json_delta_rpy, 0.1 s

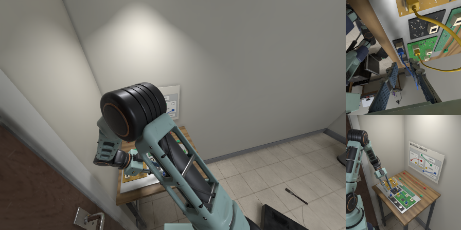R 333 216 115, 20 -67 -72, 96 28 1, 34. Base. Camera 7 135 718, 80 0 -60, 0 -100 0

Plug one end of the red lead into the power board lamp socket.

{"arm": {"position": {"x": 5.4, "y": -4.6, "z": 21.9}, "rotation": {"roll": 1.1, "pitch": 0.2, "yaw": 0.8}}}
